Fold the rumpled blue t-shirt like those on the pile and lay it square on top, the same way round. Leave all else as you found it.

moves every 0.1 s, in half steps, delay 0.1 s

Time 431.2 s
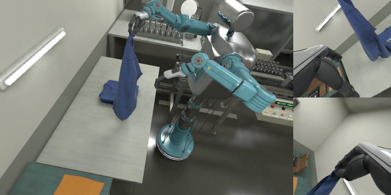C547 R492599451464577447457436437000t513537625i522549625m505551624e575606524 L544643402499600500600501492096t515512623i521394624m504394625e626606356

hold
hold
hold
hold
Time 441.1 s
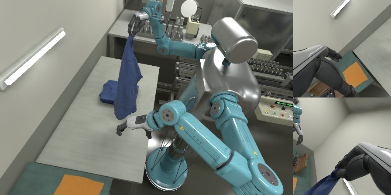C547 R492599449463577448456436437000t513537625i522549625m505551624e549640501 L504643327499600500599501486096t515512623i521394624m504394625e582606275

R505500513 B502508499
R506500515 B502507499
R507498512 B502507499
R506498510 B502506499
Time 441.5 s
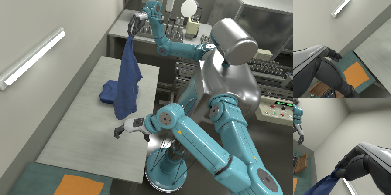C547 R492599449464577448457436437000t513537625i522549625m505551624e549640500 L502643324500600501599501485096t515512623i521394624m504394625e580606272

R505498509 B502505499
R505500509 B502505500
R503500510 B501504500
R503500505 B501504500
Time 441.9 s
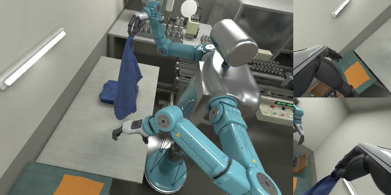C547 R492599449463577448456436437000t513537625i522549625m505551624e548641499 L501643322500600500599501485096t515512623i521394624m504394625e579606270

R503498505
R502498503 B500502500
hold
R502500503 B501501499
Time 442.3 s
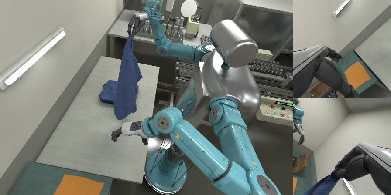C547 R492599449463577448456436437000t513537625i522549625m505551624e548641498 L500643321500600500599501485096t515512623i521394624m504394625e579606269

hold
hold
hold
hold
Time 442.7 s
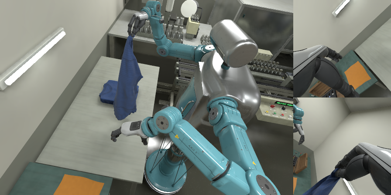C547 R492599449463577448456436437000t513537625i522549625m505551624e548641499 L500643321500600500599501485096t515512623i521394624m504394625e578606269

hold
hold
hold
hold
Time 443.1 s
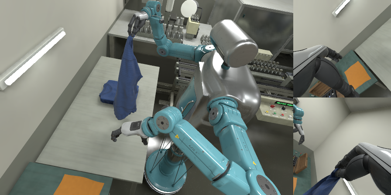C547 R492599449463577448456436437000t513537625i522549625m505551624e548641498 L500643321500600500599501485096t515512623i521394624m504394625e578606269

hold
hold
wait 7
R500496496500506500500 L500516507504498500500t500495501i500505501m500506500
R500494488498510501500 L498536515509498499500t500489501i500511501m500511500
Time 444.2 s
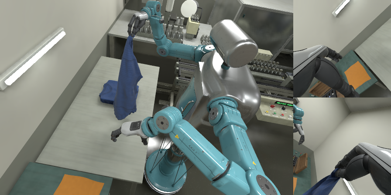C547 R492598449463577448455436437000t513537625i522549625m505551624e548641498 L500644322500600502599501485096t515511623i521396625m504395625e578607269

R499490482499514503500 L496554521514498501500t500489501i500512501m500512500e497530495
R497490479499518503500 L495564524519496500500t500491500i500508500m500506500e500528496
R498488478499520503500 L497566527521494499500t500492501m500502500e498528497
R498490478498520501500 L497568527518494499500t500499500i500501500m500502500e493522500
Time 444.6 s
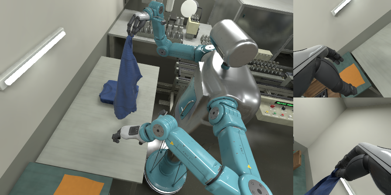C547 R491597445455576453449435444000t513537625i522549625m505551624e548641498 L499656327500599514599502488076t515498625i521408626m504406625e577613268

R498488478498522501500 L496568528518496499500t500496500i500502500e494524497
R497488476499522503500 L496570528519496500500t500486500i500509501m500505500e494534497
R497488476499520503500 L496568528519496500500t500499500i500502500e491542501
R497490476499520503500 L496570528519496500500t500493500i500506500m500505500
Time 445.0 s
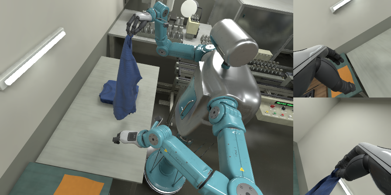C547 R490594440448575460442434453000t513537625i522549625m505551624e547639496 L498671334500596527600503492062t515489625i521414626m504410625e575620268

R498488478499520503500 L495568526519496500500t500507499i500497499m500501500
R497488479499520503500 L496568528519496500500
R497490479498520501500 L496568528519494500500
R497488476498520501500 L496570528519494500500t500502500m500499500e499572510
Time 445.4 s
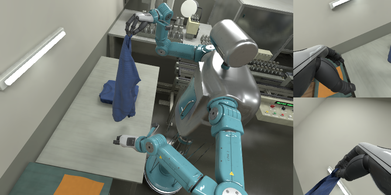C547 R489592436441574467436433462000t513537625i522549625m505551624e544636493 L497685341499592540600504496069t515495624i521411625m504411625e574631269

R497488476499520503500 L497570527518496499500
R497488476499520503500 L497570527518496499500
R498490478501520502500 L496568528519496500500
R498490478501520502500 L496570528519494500500
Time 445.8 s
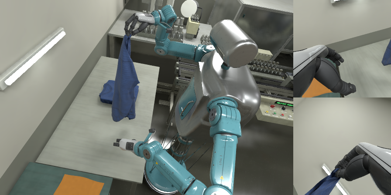C547 R488590431436573476432432472000t512537625i522549625m505551624e541632488 L496700347498585552600503499070t515496624i521411625m504411625e574647272

R497488476499520503500 L496570528519494500500
R497488476498520501500 L496570528519496500500
R497490476498522501500e492466482 L496568528519496500500
R496488477499522503500e495456487 L496570528518494499500
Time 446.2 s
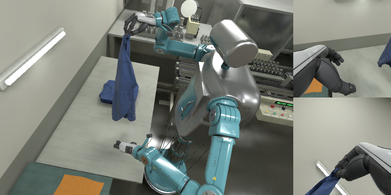C547 R487587426433573486429431484000t512537625i522549625m505551624e539626483 L495715354496577564600503503070t515496624i521411625m504411625e576661278

R497488479499520503500e495452491 L497570527518494499500
R497490479499520503500e498450489 L496570528519494500500
R496490477498520501500e500446488 L496570528519496500500
R496488477498520501500e499448479 L496568528518496499500
